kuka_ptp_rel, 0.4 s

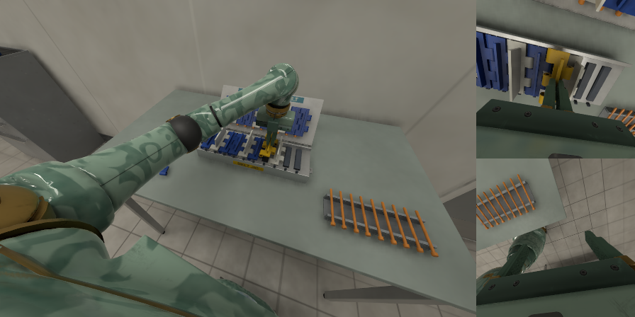R joints 124 85 -94 109 153 -140 80, 383 -458 1100, 1 0 -100, 0 -100 0, 110. L joints 76 13 -54 70 111 -139 -75, 582 114 952, 0 -1 -100, 12 -99 1, 4. Torso joints 307. Base. Head 26 49. Camera 149 34 1340, 59 29 -75, 44 -90 0

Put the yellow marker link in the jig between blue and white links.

L: PTP_REL {A1 -0.28, A2 0.09, A3 -0.02, A4 0.18, A5 -0.34, A6 0.30, A7 -0.19}
L: GRIP(0.0)
